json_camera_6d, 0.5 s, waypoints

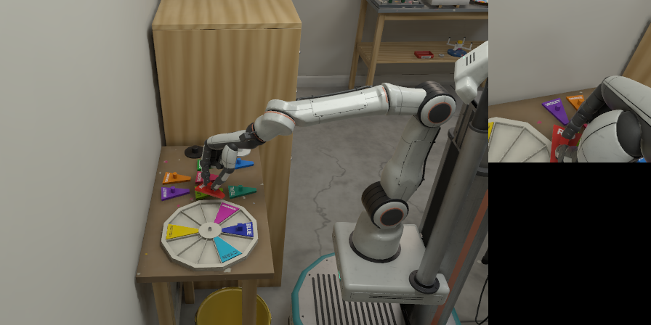R -94 57 1293, -29 90 34, -76 -43 49, 0, tips 22 52 176, 23 82 178, 10 64 90, -15 61 80, -31 59 73. Camera 881, 0 -81 -58
{"arm": {"position": [-0.094, 0.057, 1.293], "rotation": [-0.584, 0.113, -0.804, -0.757, -0.431, 0.490], "gripper": 0.000, "thumb": [0.022, 0.052, 0.176], "index": [0.023, 0.082, 0.178], "middle": [0.010, 0.064, 0.090], "ring": [-0.015, 0.061, 0.080], "little": [-0.031, 0.059, 0.073]}}

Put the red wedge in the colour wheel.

{"arm": {"position": [-0.132, 0.108, 1.255], "rotation": [-0.778, -0.006, -0.628, -0.510, -0.578, 0.637], "gripper": 0.000, "thumb": [0.023, 0.062, 0.173], "index": [0.024, 0.073, 0.175], "middle": [0.010, 0.064, 0.090], "ring": [-0.015, 0.062, 0.079], "little": [-0.031, 0.059, 0.072]}}
